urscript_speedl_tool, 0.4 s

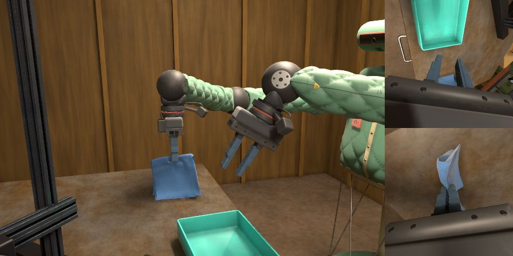R -59 299 932, 0 100 -8, 9 -8 -99, 3. L 83 248 697, -50 86 -4, -86 -51 -7, 28. Camera 1240, -1 22 97, 100 2 0

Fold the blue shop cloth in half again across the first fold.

speedl(in_tool([0.000, -0.136, 0.053, -0.71, 0.00, 0.01]), a=5) # right
rq_move(253) # right
speedl(in_tool([-0.002, 0.001, -0.001, 0.00, 0.00, 0.00]), a=5) # left
rq_move(189) # left
